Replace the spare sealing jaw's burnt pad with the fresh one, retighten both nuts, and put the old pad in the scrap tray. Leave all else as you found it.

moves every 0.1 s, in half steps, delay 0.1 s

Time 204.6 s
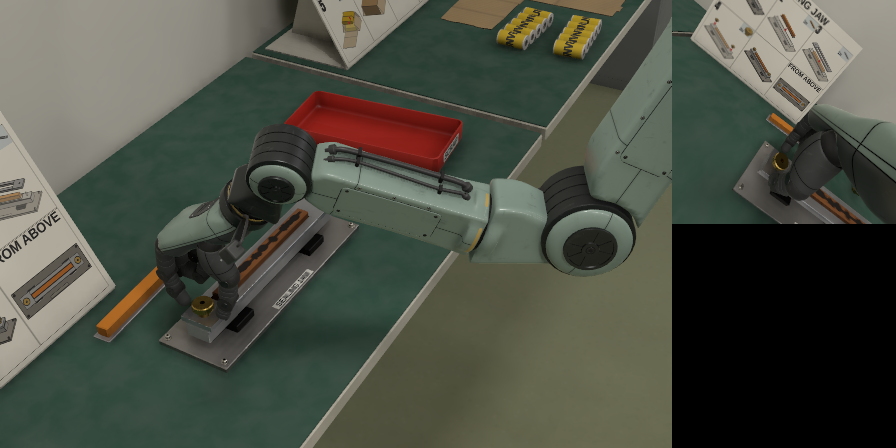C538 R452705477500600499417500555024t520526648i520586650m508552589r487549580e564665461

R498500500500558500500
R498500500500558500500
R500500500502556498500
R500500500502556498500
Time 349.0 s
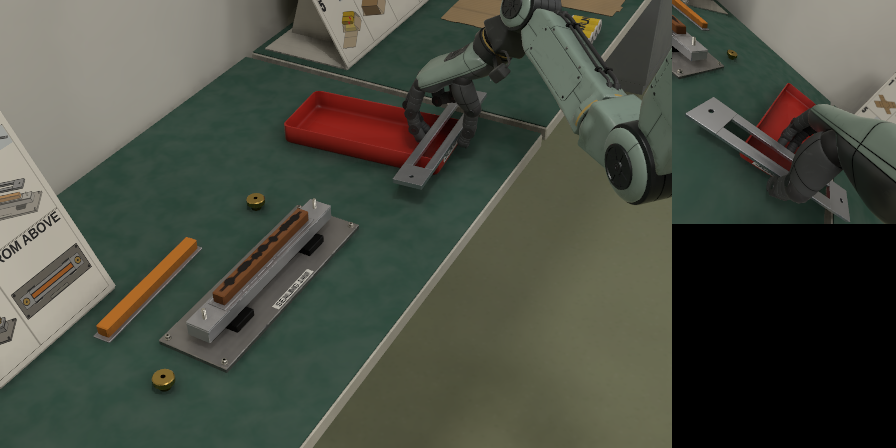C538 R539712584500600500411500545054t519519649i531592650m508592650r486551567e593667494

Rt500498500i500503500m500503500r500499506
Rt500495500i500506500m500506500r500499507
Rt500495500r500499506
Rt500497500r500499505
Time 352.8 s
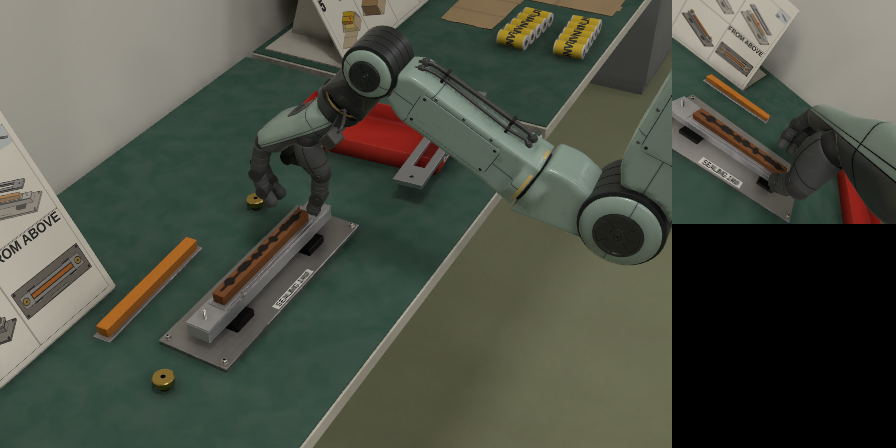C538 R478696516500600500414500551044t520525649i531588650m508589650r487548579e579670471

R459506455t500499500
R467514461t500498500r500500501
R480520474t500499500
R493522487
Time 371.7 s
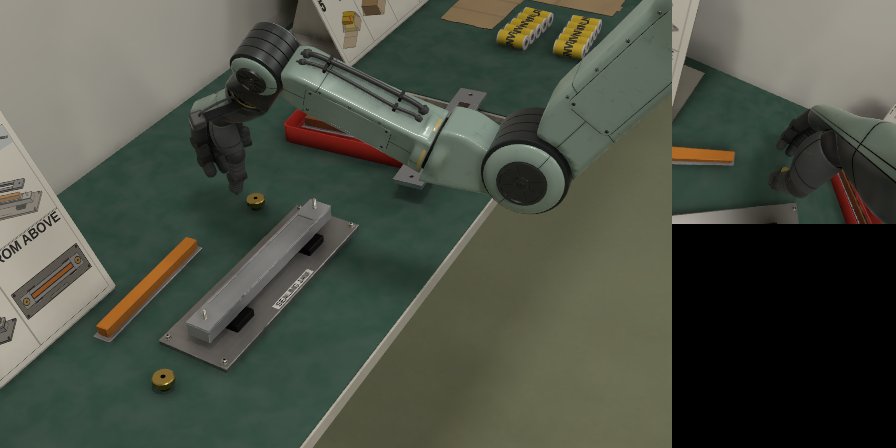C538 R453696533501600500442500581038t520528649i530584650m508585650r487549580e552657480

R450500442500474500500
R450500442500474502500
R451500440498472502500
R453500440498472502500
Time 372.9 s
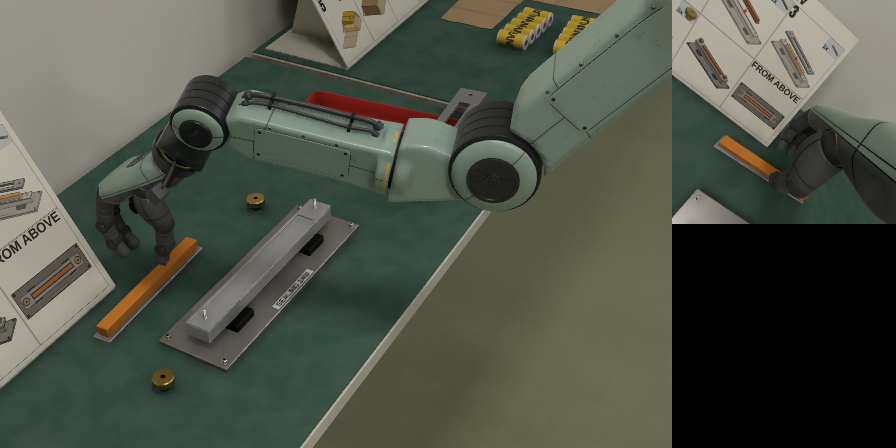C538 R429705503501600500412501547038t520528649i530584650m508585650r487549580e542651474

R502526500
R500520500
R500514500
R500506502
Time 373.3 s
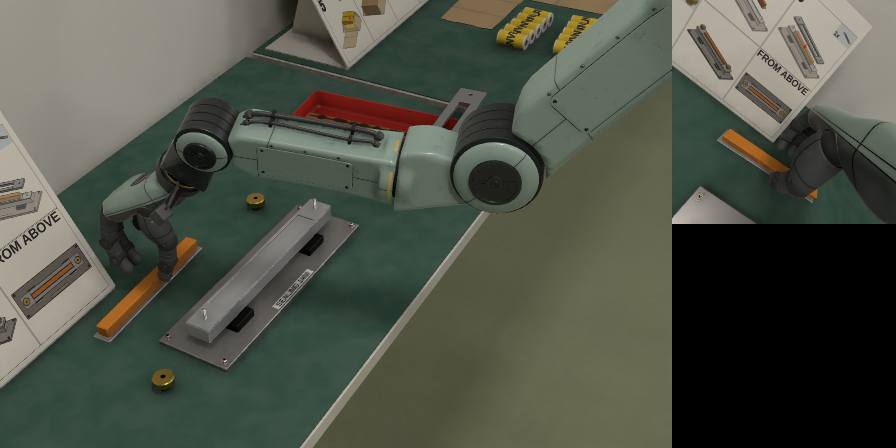C538 R430711503500600500412500548038t520528649i530584650m508585650r487549580e542651474

hold
hold
hold
R500504500m500499500
R500508500t500501500i500499500m500498500
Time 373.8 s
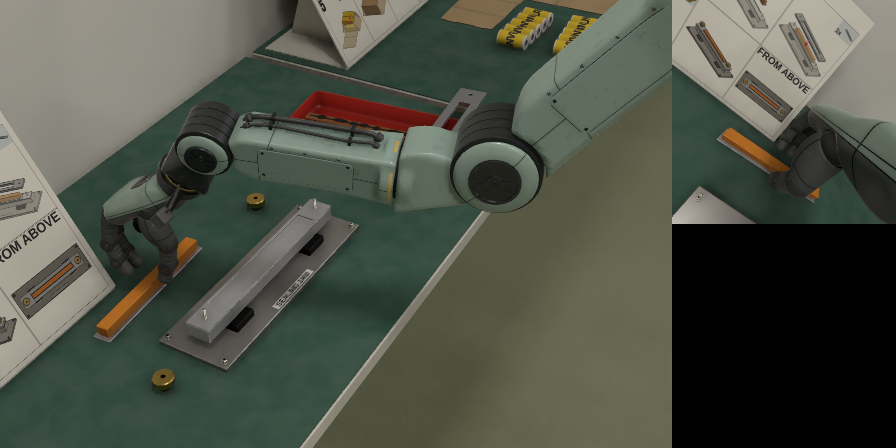C538 R430712503500600500412500548038t520528649i530584650m508585650r487549580e542651474

R498512500
R498514500t500502500m500498500
R498516502t500503499
R498514502t500507499i500498500m500497499r500500498
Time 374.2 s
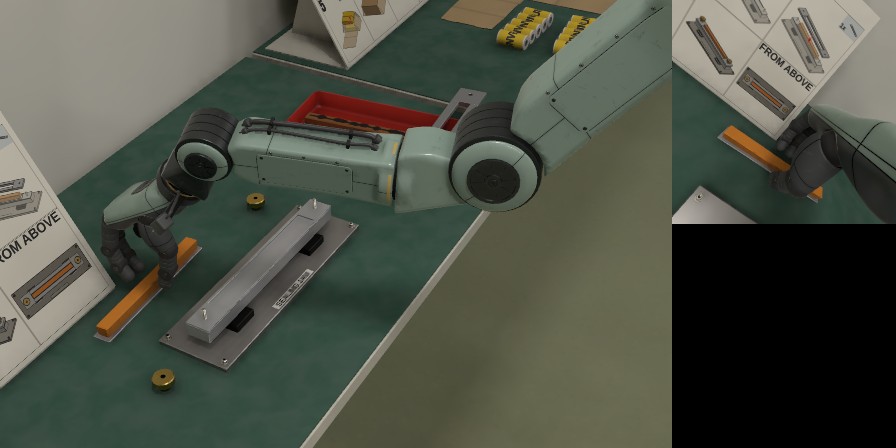C538 R429714503500600500412500548035t520529649i530583650m508582650r487549580e541651474

R498512502t500501500m500499500r500499500
R498510500t500503500m500498500r500500499
R500506500t500498500m500501500r500500501
hold
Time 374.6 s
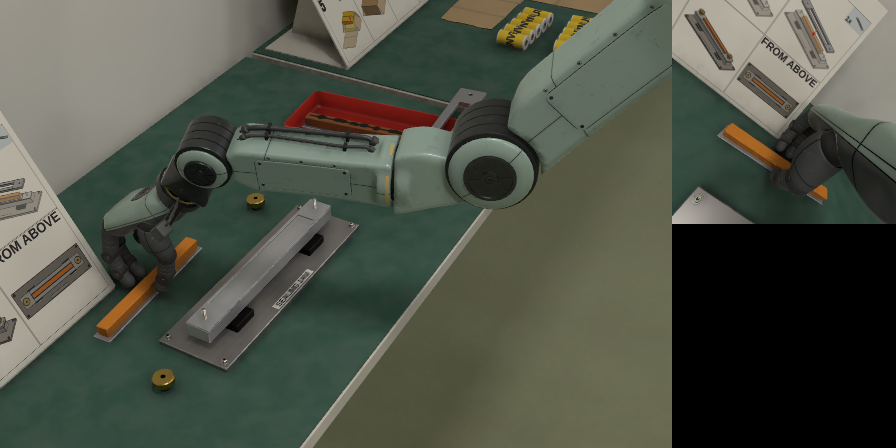C538 R429717504500600500412500548029t520533649i530582650m508580650r487548579e541650474

Rm500501500
hold
Rt500501500i500499500m500499500
R502502500t500500501
Rt500503500m500498500r500500499
Rt500501500m500499500r500500501
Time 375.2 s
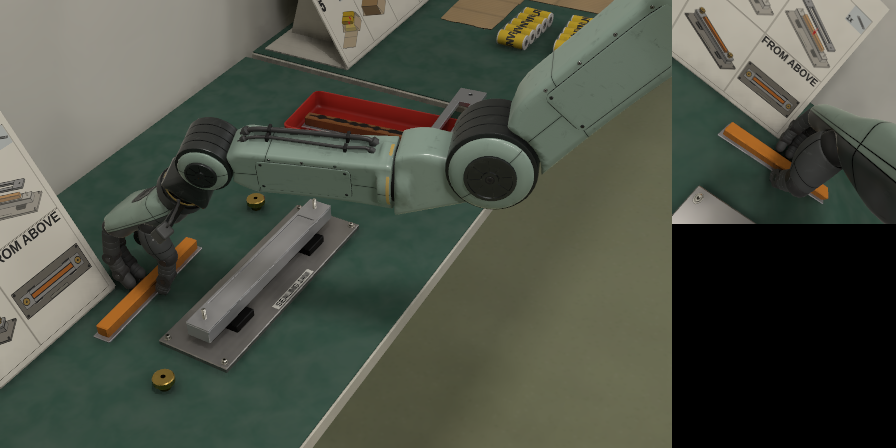C538 R429717504500600500412500548030t520532649i530581650m508581650r487548579e541651474

Rt500504500i500496500m500496500
Rt500504500m500495500r500500501
Rt500504500i500496500
Rt500504500i500496500m500495500
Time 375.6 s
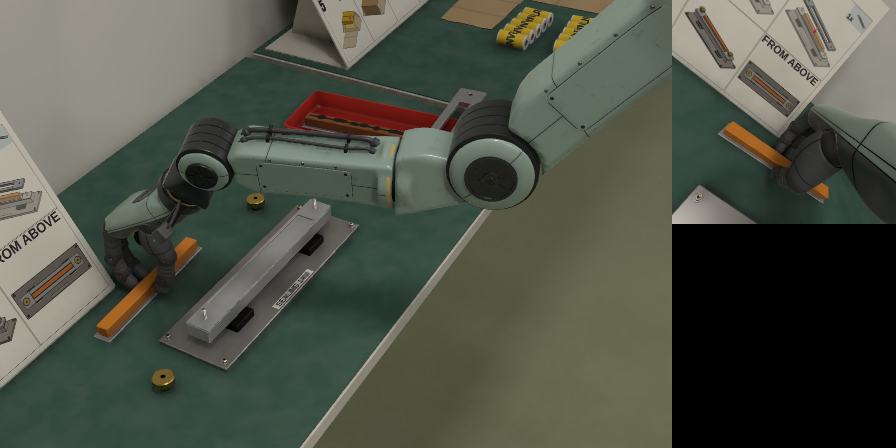C538 R429717504500600500412500548021t520537649i530577650m508575650r487548580e541651474

Rt500504500i500496500m500495500
Rt500499500i500496500m500495500
Ri500496500m500501500
Rt500502499i501500500m500499499
Rt500509498i500499499m500497498r500500498
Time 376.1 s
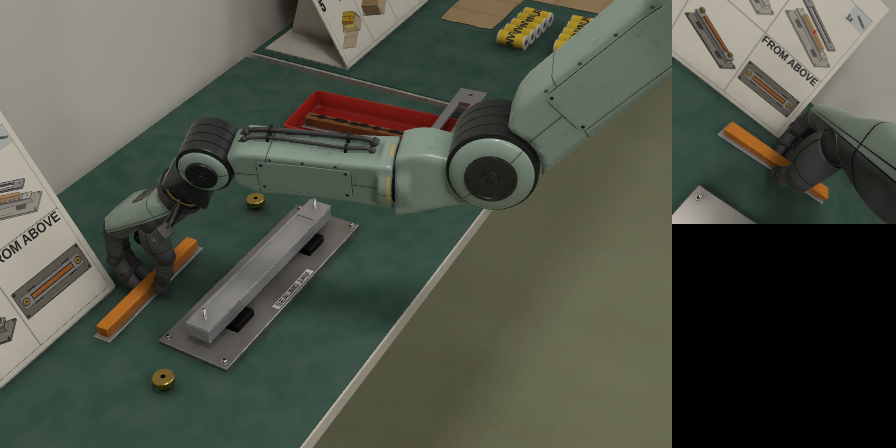C538 R429717504500600500412500548018t520536649i531572650m508573650r487548580e541651474

R502500500t501515497i499497499m500493498r500500496
Rt501516496i499494498m500493497
Rm499492497r500500496
Rr500500497
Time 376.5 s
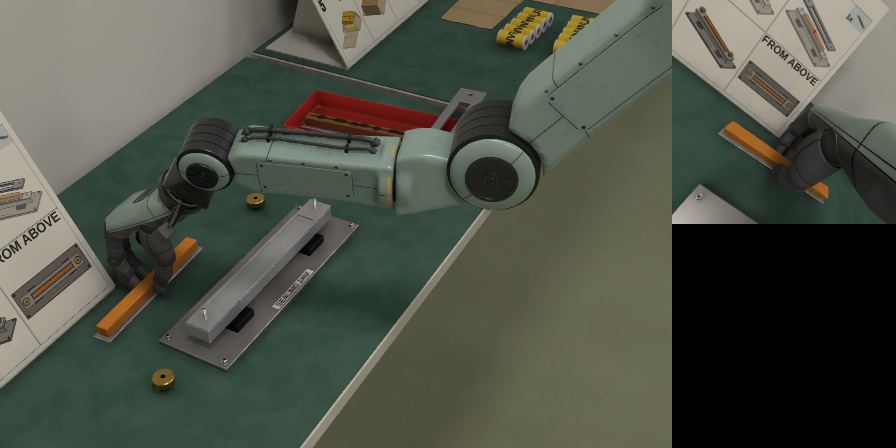C538 R429717504500600500412500548014t520539649i531573650m508573650r487548576e541651474

Ri499494498r500500497
R500496500r500500497
R500492502
R500486500r500501497
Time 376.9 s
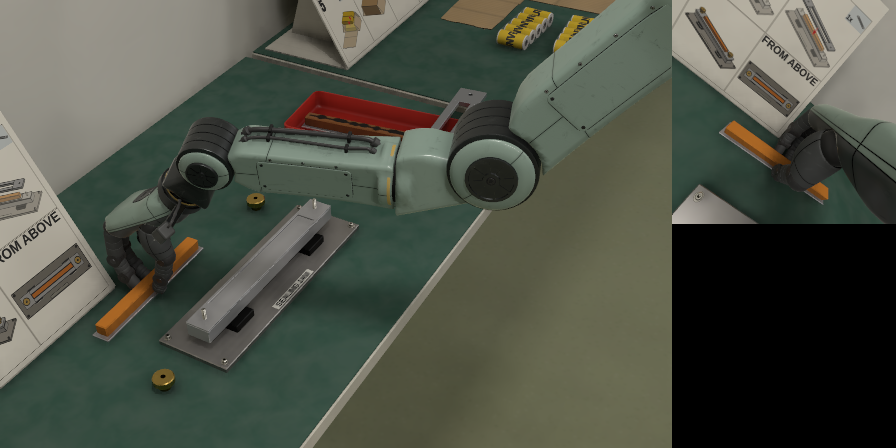C538 R429717504500600500412500548014t520539649i531573650m508572650r487549572e541651474

R502478500
R502472498r500501497
R502464500
R500458500r500501498
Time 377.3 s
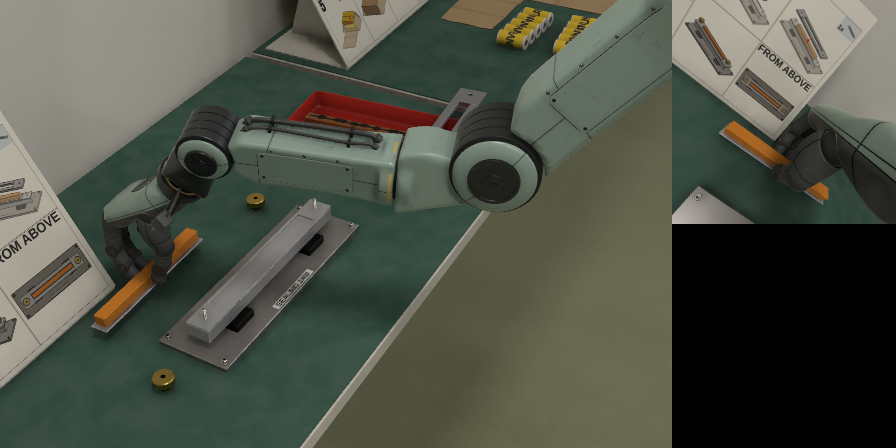C538 R429711504500600500412500548014t520539649i531573650m508572650r487550569e542651474

R500456500
R502454500
R506456500r500501499
R516464501
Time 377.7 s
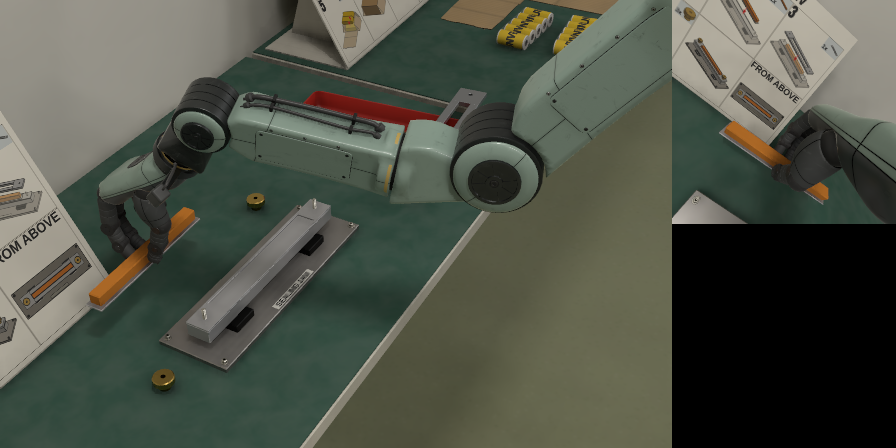C538 R430701504500600500412500548014t520539649i531573650m508572650r487551568e542652474

R530472502500502498500
R540484503
R542492503500502500500
R544498504
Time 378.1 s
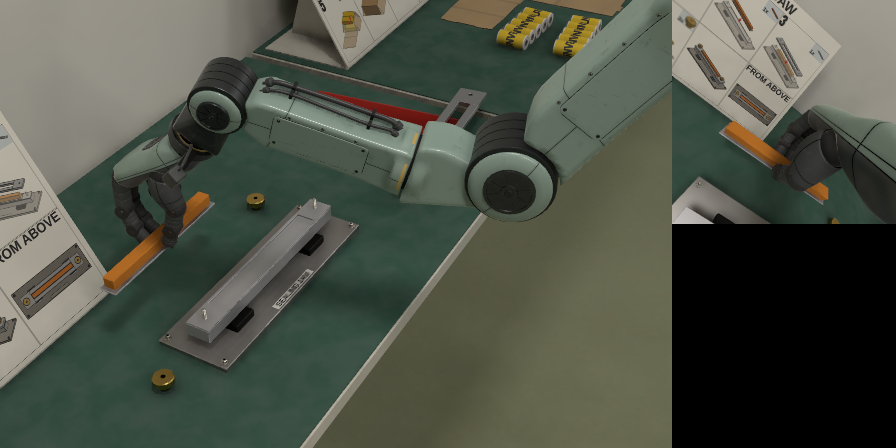C538 R438697504500600500413500549014t520539649i531573650m508572650r487551567e549656473

R546500502
R546500504500502498500
R546500504
R544500504498502500500
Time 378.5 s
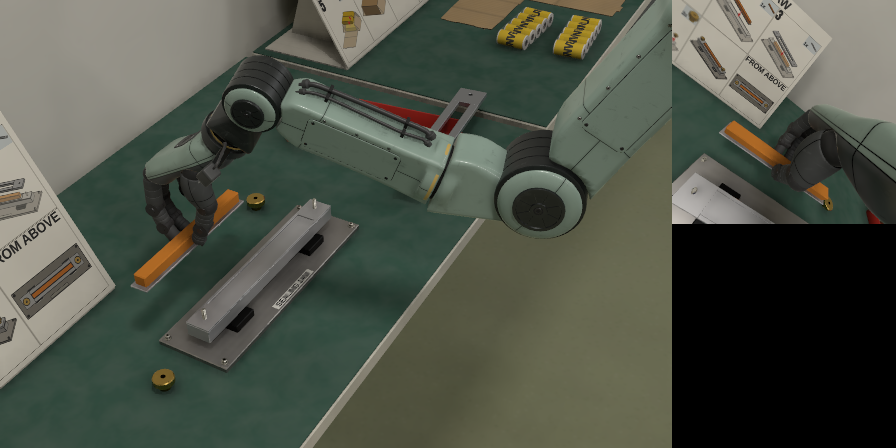C538 R448697505500600501413500550014t520539649i531573650m508572650r487551567e557661472

R544502504
R544500504500502498500
R544500504
R544500502
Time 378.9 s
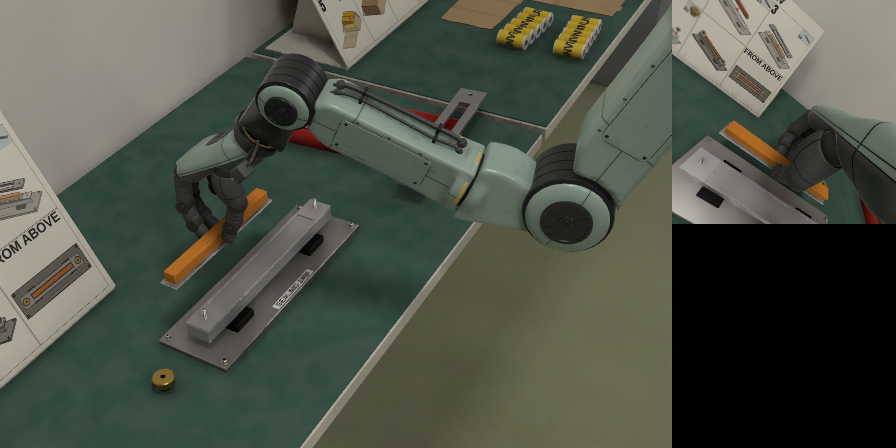C538 R458697506500600500414500551014t520539649i531573650m508572650r487551567e565665471

R544500502500502500500
R544504502
R542510503
R528518502
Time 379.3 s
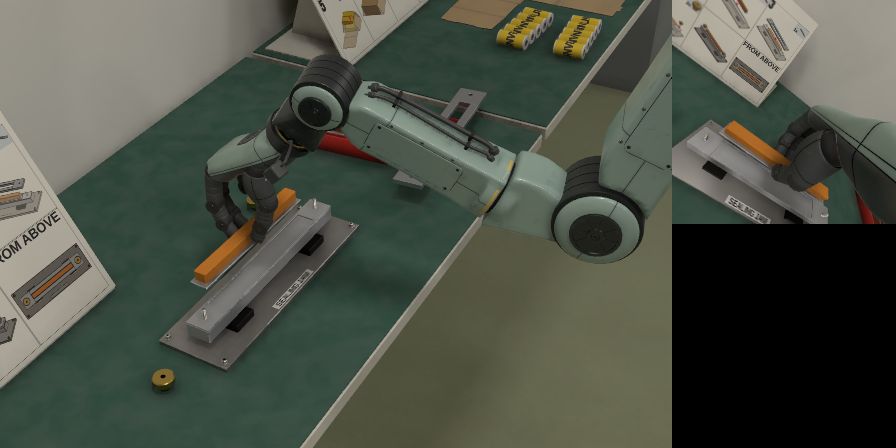C538 R467698506500600500414500552014t520539649i531573650m508572650r487551567e573668469

R516526501
R508528501500502498500
R502522500
R500514500
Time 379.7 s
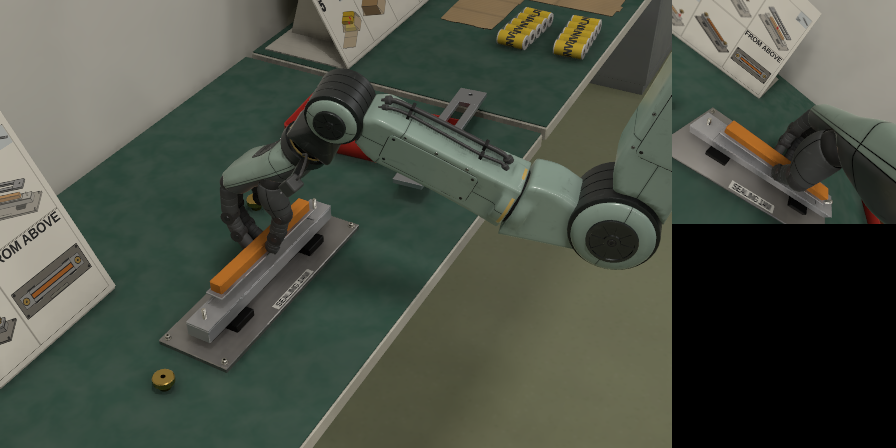C538 R469704506501600500415500552014t520539649i531573650m508572650r487551567e576669469

R500508500
hold
hold
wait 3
R500500500500500502500
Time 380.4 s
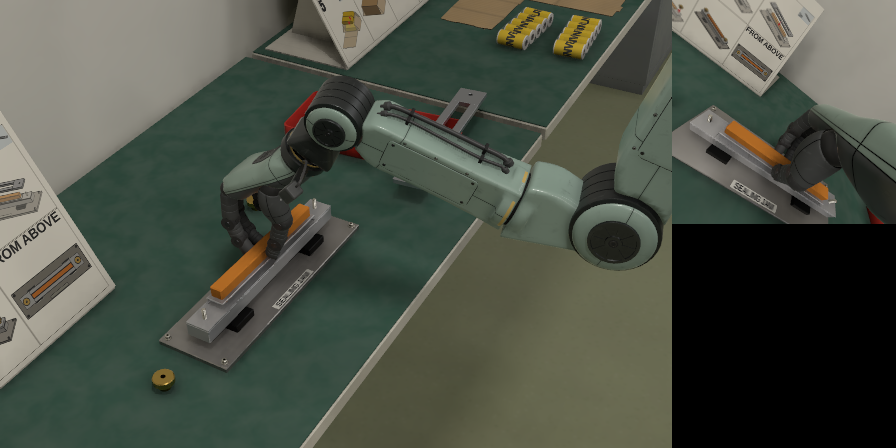C538 R469705506501600500415500552014t520539649i531573650m508572650r487551567e576669469

R500500500502498502500
R502502500502498502500
R502502498504498504500
R500502498504498504500
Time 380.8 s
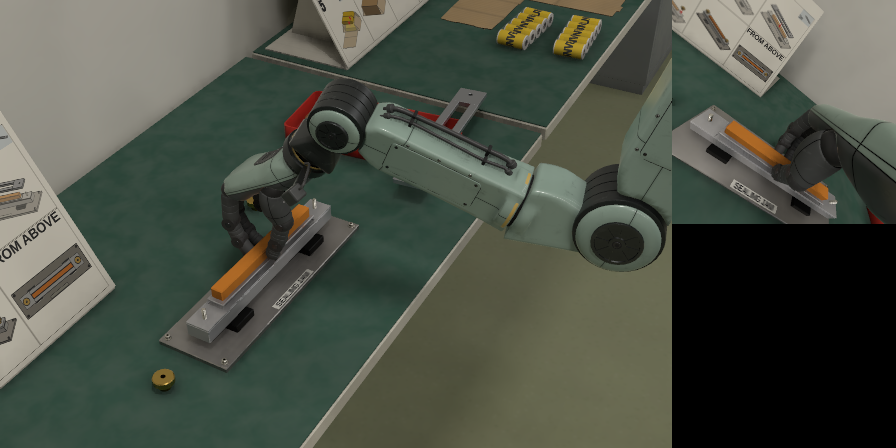C538 R470706506498600502414498551014t520539649i531573650m508572650r487551567e578670468

R500502498502498504500
R500502500502500504500
hold
hold
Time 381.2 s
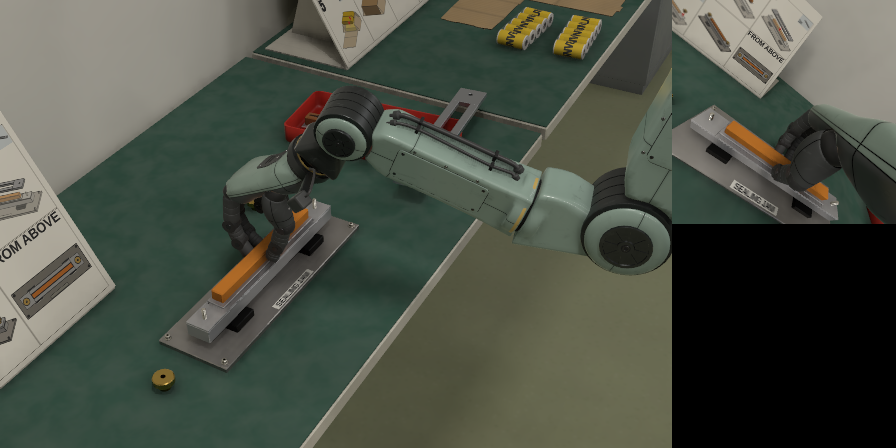C538 R469706506496600503414495551014t520539649i531573650m508572650r487551567e580670467

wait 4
R500500498
hold
R500502500
hold
R502500500
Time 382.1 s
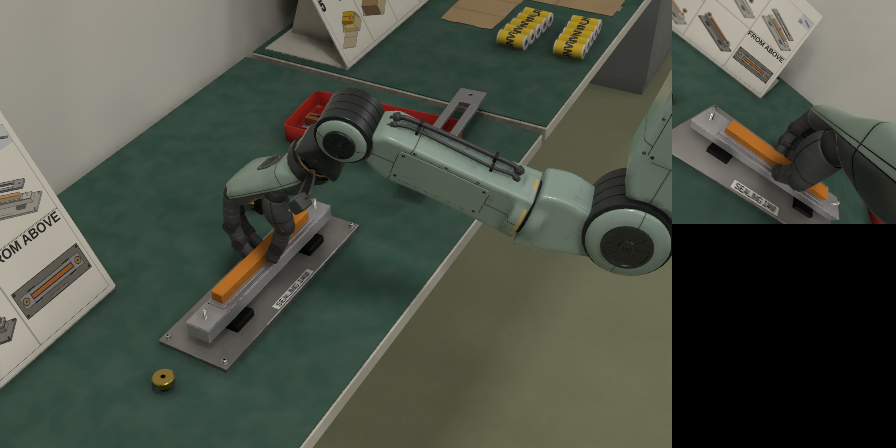C538 R469707506496600503414495551014t520539649i531573650m508572650r487551567e580670467

R502500500
R502502500
R500502500
R500502500
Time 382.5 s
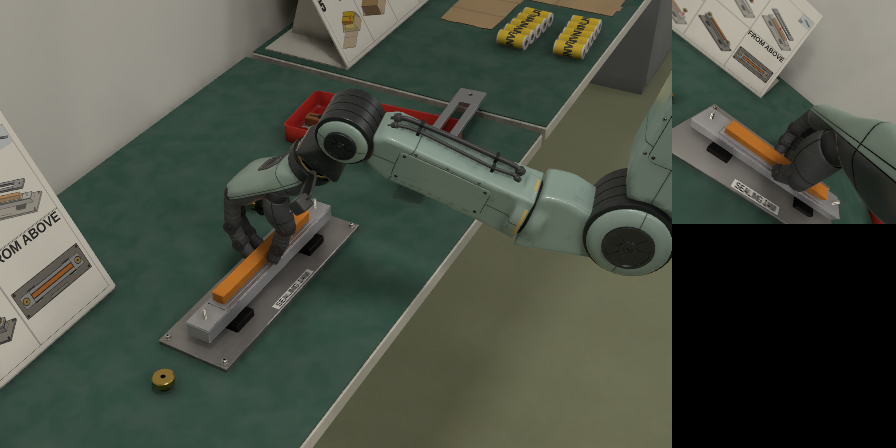C538 R470707506496600503414495551014t520539649i531573650m508572650r487551567e580671467

hold
R500504500
hold
R500500500
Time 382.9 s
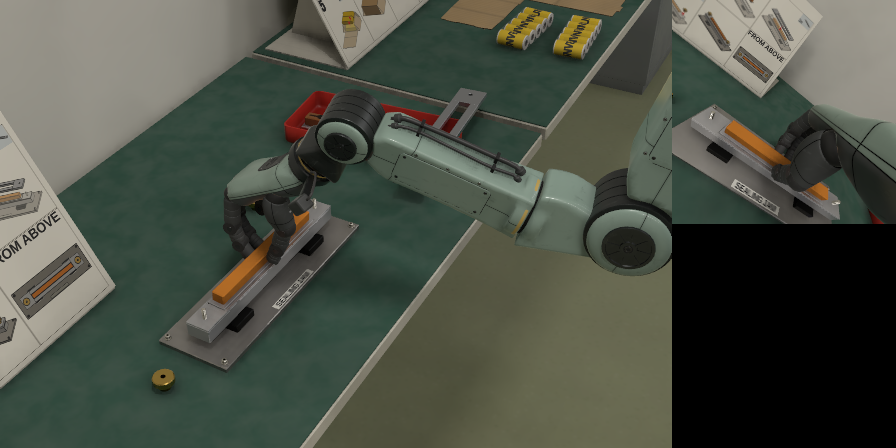C538 R470707506496600504414494551014t520539649i531572649m508572650r487551567e580671467

hold
hold
hold
R500500500
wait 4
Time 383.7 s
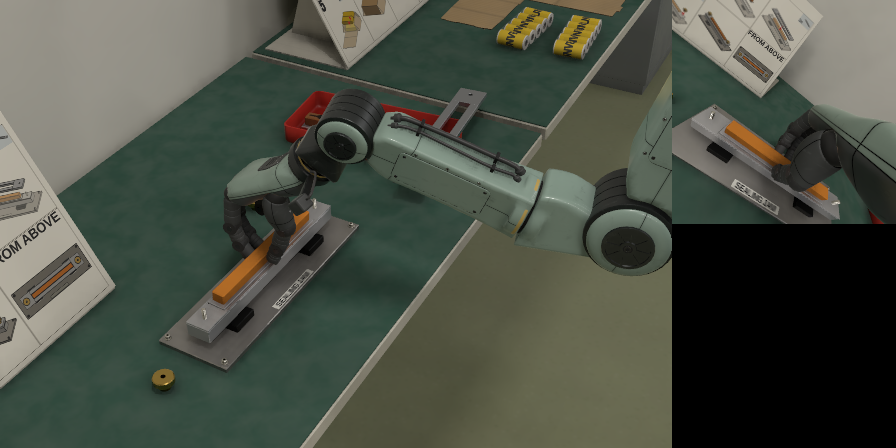C538 R470707506496600503414495551014t520539649i531572649m508572650r487551567e580671467

R502500498
R502500498500498500500
hold
R502502498
hold
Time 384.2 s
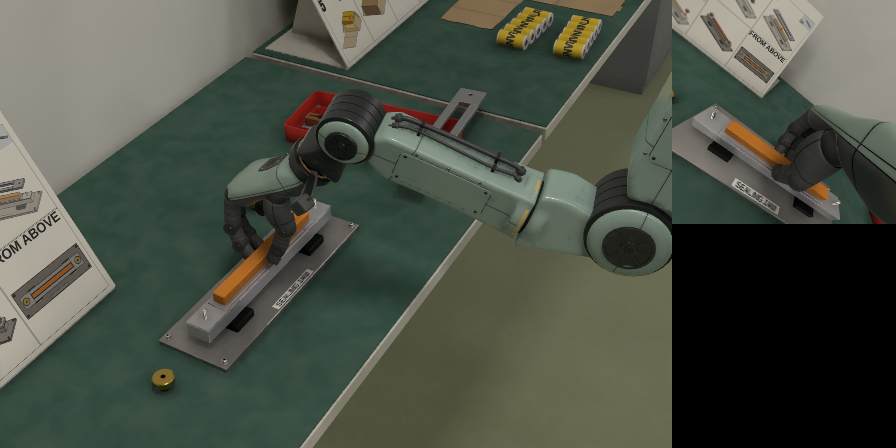C538 R470707506496600503414495550014t520539649i531573650m508572650r487551567e581671467

hold
R500502500
hold
hold
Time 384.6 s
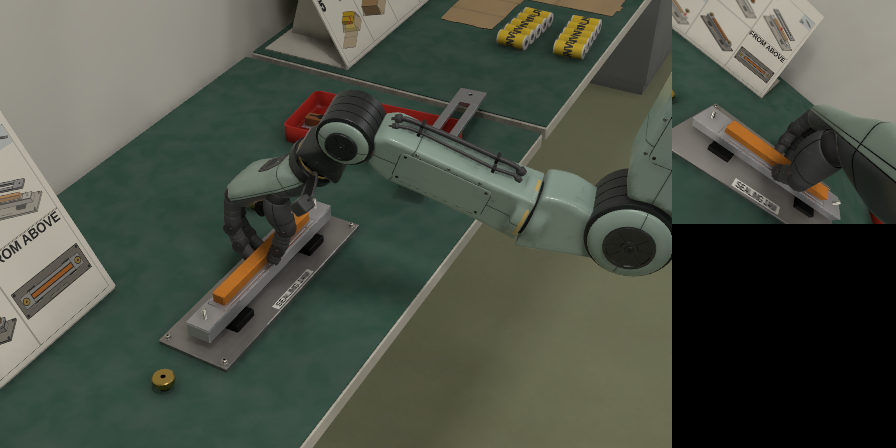C538 R470707506496600503414495550014t520540649i531573650m508572650r487551567e580671467

R500504500
hold
hold
hold
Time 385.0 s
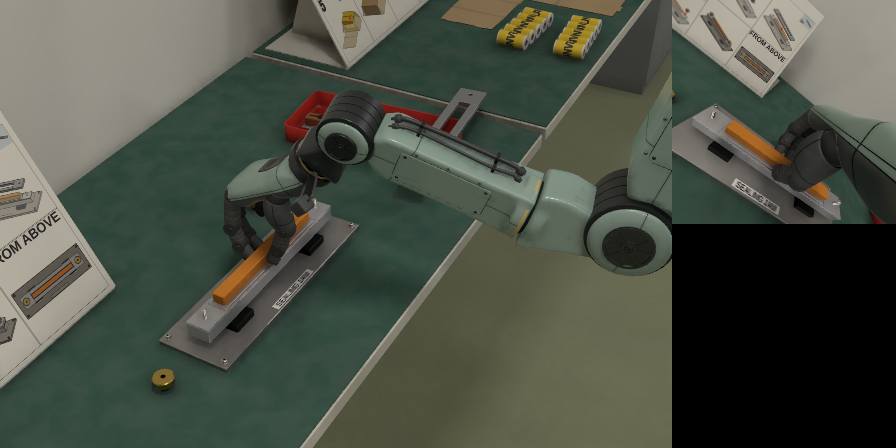C538 R470707506496600503414495550014t520540649i531573650m508572650r487551567e580671467

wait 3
R500502500
Rt501513496i498493498m500492497
Rt501510497i499494498m500494497
Rt500503499i500498499m500498499
Rt500499500i501500500m499500500
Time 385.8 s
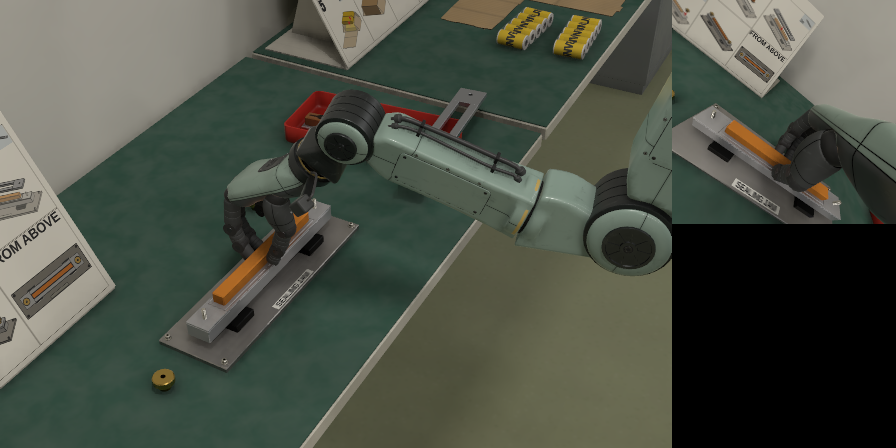C538 R470707506496600503414495550015t520539649i530573650m508573650r487551567e580671467

Ri500501500m500501500
Rt500499500i500501500m500501500
Ri500501500m500501500
Rt500498500i500502500m500502500
Rt500498500i500502500m500502500
Rm500502500
Rt500495500i500504500m500506500r500499502
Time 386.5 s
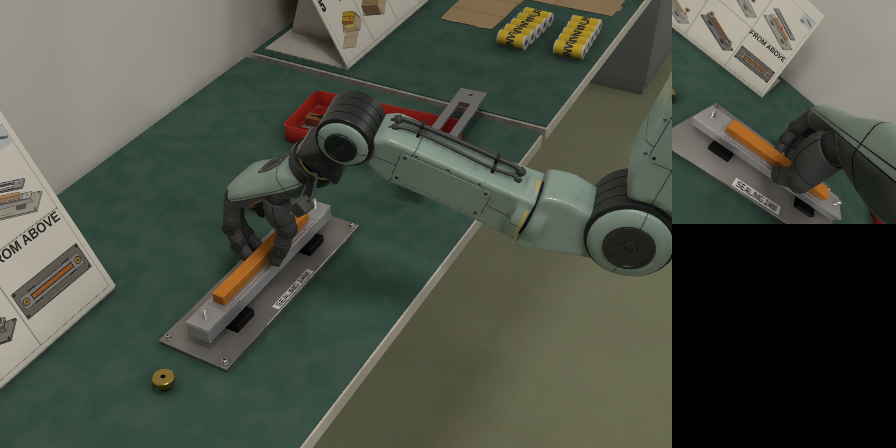C538 R470708506496600503414495550021t519536649i531577650m508576650r487551567e580671467

Rt500494500i500506500m500509500r500499506
Rm500507500r500498509
Rt500497500m500502500r500498508
Rr500499506
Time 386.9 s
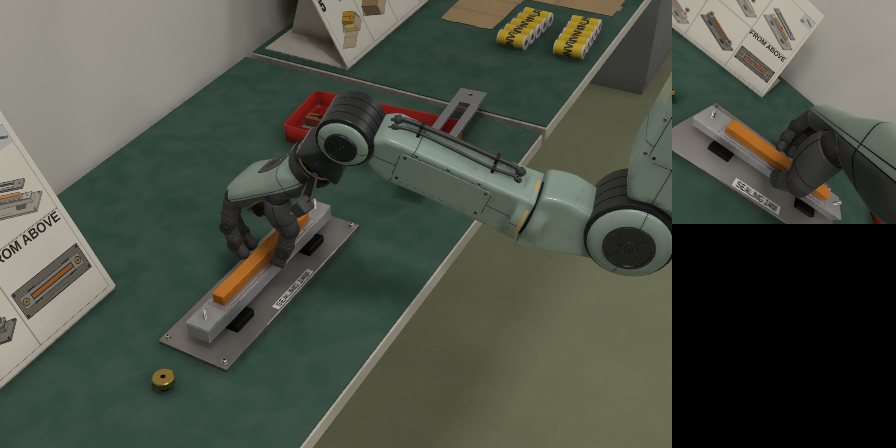C538 R470708506496600503414495550034t519530649i531582650m508584650r487549576e580671467

hold
Rr500500502
hold
hold
R500494500500500498500r500500501
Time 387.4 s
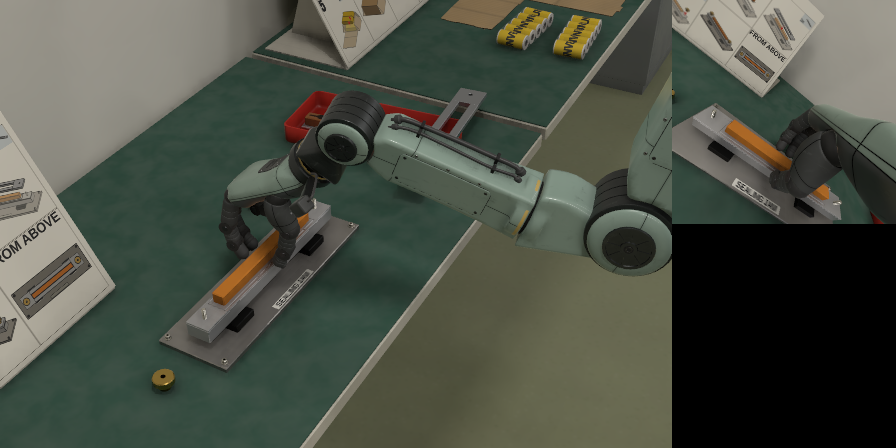C538 R470708506496600503414495550034t519530649i531583650m508583650r487549579e580671467

R500488500498502498500
R500478500498502498500
R502470500498502498500
R504460504496502496500
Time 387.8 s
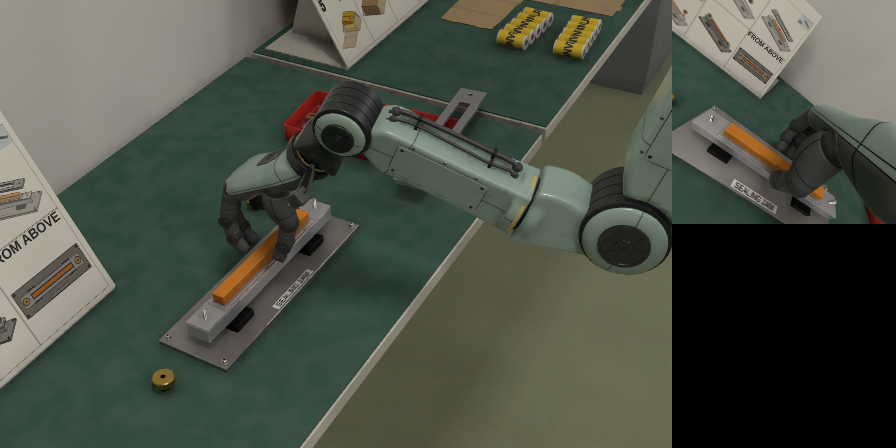C538 R470703506497600502414497551034t519530649i531583650m508583650r487549580e579670468

R509458515
R523466534498500496500
R538478547t500499500i500501500m501501500
R546488556498498498500
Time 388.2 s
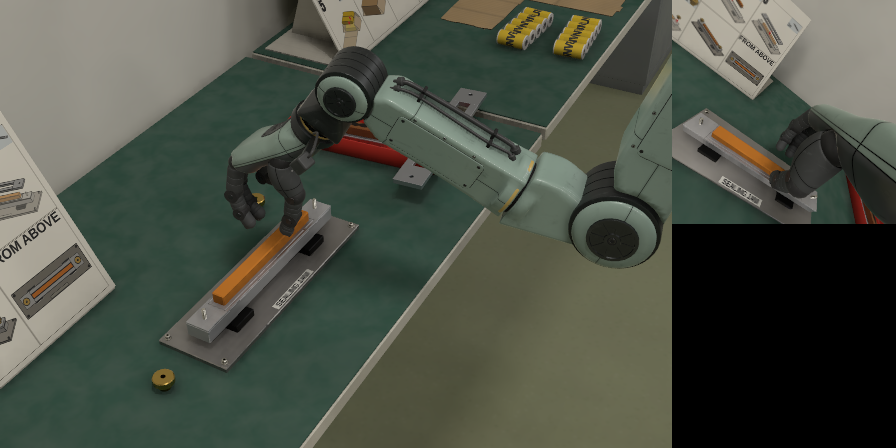C538 R475696512500600501414500552034t519530649i531583650m508583650r487549580e578670470

R550498556t500498500i500502500m500502500
R550502554500498500500t500497500i500502500m500502500
R550500554t500498500
R550500556t500497500i500503500m500503500
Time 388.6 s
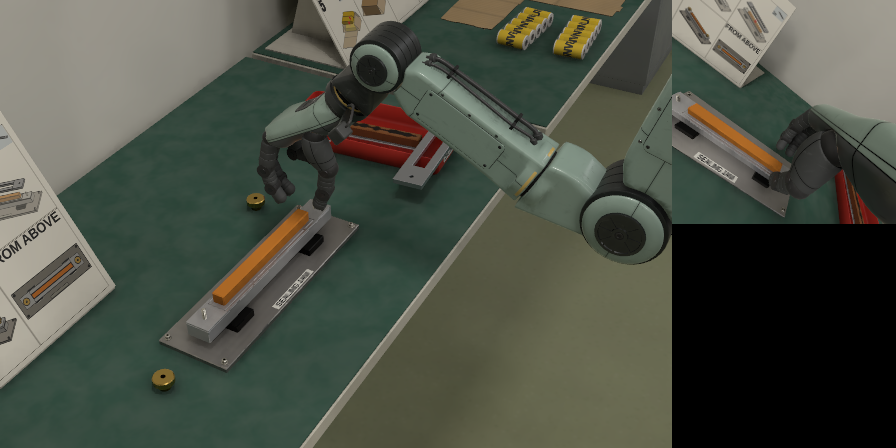C538 R486695525500600500414500550039t519527649i531585650m508585650r487549580e583671472

R552502558500498498500t500499500i500502500m500502500
R550502558t500496500i500504500m500504500
R548502556t500498500i500501500m500501500
R548500556500498500500t501496500i500504500m500504500
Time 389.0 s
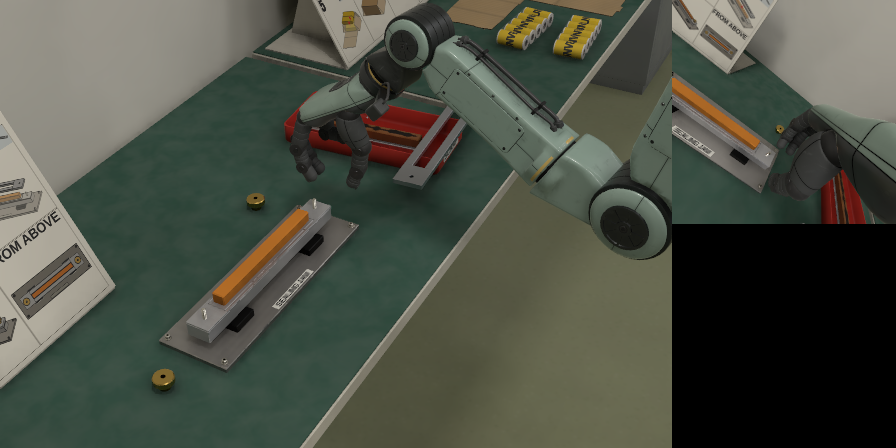C538 R497696537500600500413500549045t519524649i531588650m508589650r487549580e586671475

R550498556t501499500i500501500m500501500
R550498558t500496500i500504500m500504500
R552498556t500498500i500501500m500501500
R552500556502498498500t500495500i500504500m500504500
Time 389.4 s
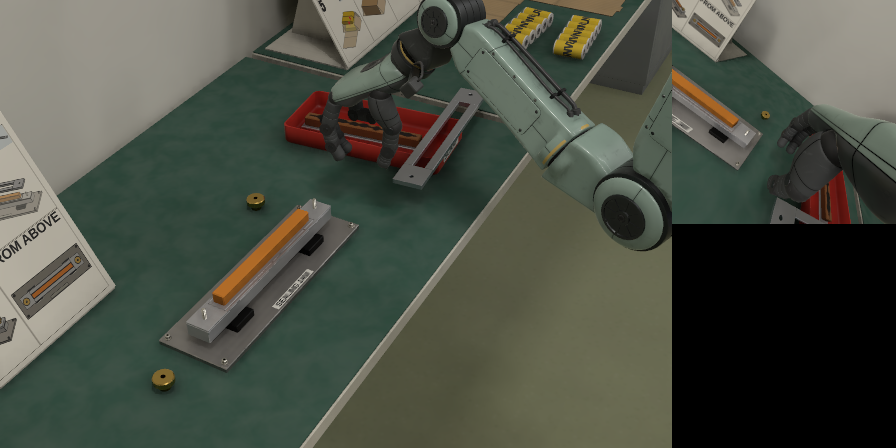C538 R508695550500600500413500548052t519521649i531592650m508592650r487549580e588671479

R550502554t500499500i500501500m500501500
R550500556500498500500t500496500i500504500m500504500
R550498558t500499500i500501500m500501500
R547498560t500496500i500504500m500504500
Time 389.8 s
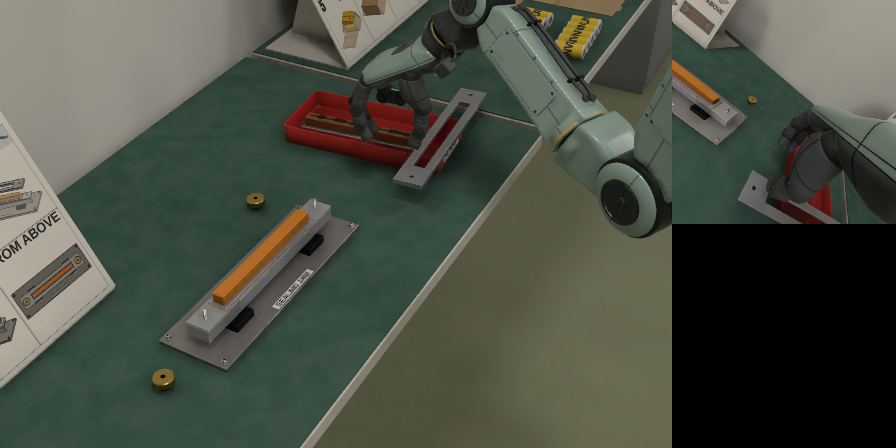C538 R520695562500600500412500547058t519518649i531595650m508595650r487549580e589670484

R548500556500498498500
R548498554t500497500
R550498554
R548502554500498500500
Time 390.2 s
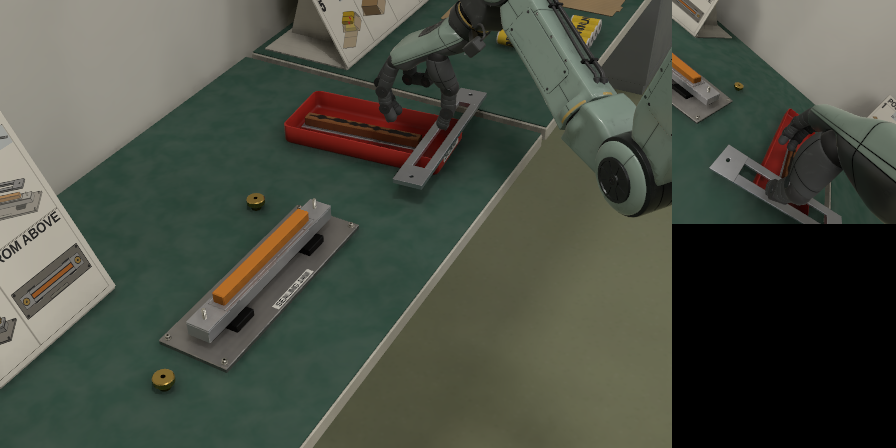C538 R530695575500600500411500546063t519515649i531597650m508597650r487549580e591668492

R544510550
R533524539
R522534526
R509536513
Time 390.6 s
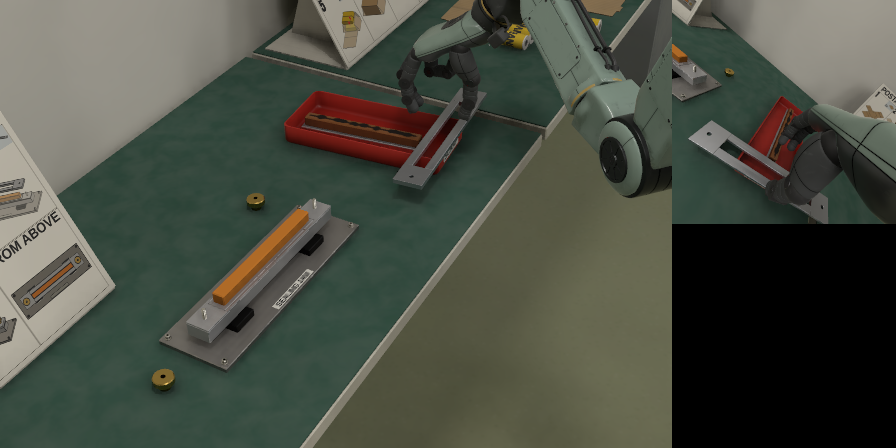C538 R538700584500600499411500545063t519515649i531597650m508597650r487549580e592666496

R504532502
R500524498
R500516498
hold
